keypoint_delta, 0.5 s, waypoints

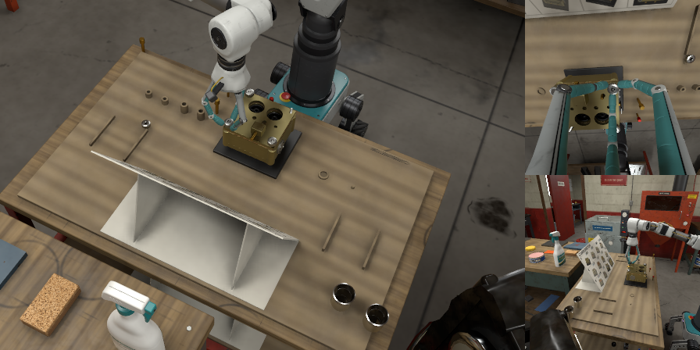R -6 1123 911, 0 100 0, -51 0 86, 21, tips 0 -16 200, 15 9 200, -14 8 199. Base. Camera 1250, 5 83 56, 100 -7 0

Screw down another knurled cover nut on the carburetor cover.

R499500500492500516511500486t500507498i491494497m509495497 B500500500
